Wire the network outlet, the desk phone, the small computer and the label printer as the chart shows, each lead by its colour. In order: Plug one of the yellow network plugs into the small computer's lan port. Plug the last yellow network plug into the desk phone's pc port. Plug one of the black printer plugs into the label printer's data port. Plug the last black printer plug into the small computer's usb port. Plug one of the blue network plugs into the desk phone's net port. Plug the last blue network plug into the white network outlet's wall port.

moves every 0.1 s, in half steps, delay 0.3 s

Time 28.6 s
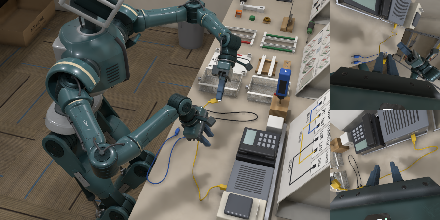C539 R533782570551584521470540413030e451755511 L545772604478571433478429433012e528737710

R489428590535498486500
R505454587531500490500
R531496578519500495500
R539520556
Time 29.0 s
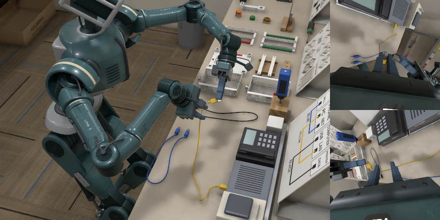C539 R529766588558571539475562425030e454756513 L545772604478571433478429433012e528737710

R523516528
hold
hold
hold
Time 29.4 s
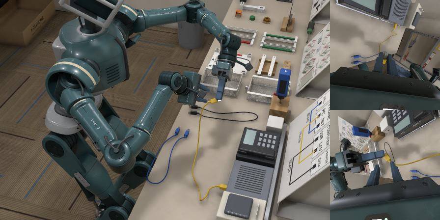C539 R534764602560564547477571433030e463759519 L545772604478571433478429433012e528737710

hold
R512512508500500500503
R523526515
R531534521500500500496
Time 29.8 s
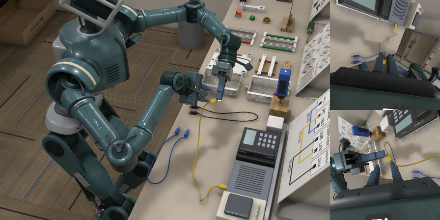C539 R534765602560564547477571433030e462759519 L545772604478571433478429433012e528737710

R529530520
R521520516
R513514510 L493496495
R509510508500500500471
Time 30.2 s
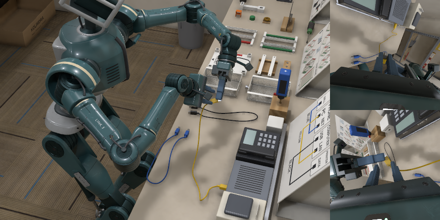C539 R540770606560564547477571433029e466762523 L546772605479572433477430432012e528737710

hold
hold
hold
hold
